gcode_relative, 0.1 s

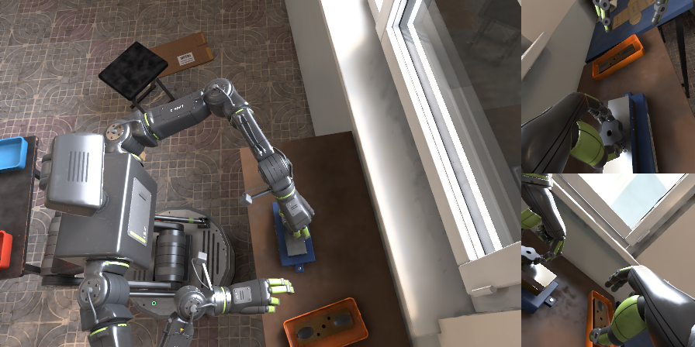R 468 -228 152, 49 0 -87, 86 15 48, 72, tips 15 3 125, 23 91 126, 6 90 126, -10 40 66, -21 39 60. L 529 -39 85, 1 1 -100, -54 84 0, 35, tips 16 -21 124, 24 -68 125, 5 -74 125, -10 -43 56, -22 -42 51. Base. Camera 504 -333 1158, -6 40 -92, 100 -2 -7

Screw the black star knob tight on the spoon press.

T1 G91 G1 X0.0 Y0.0 Z0.0 A0.0 B0.0 C0.0 S72.0
T2 G91 G1 X0.0 Y-0.3 Z-0.2 A0.0 B0.1 C-5.5 S20.2
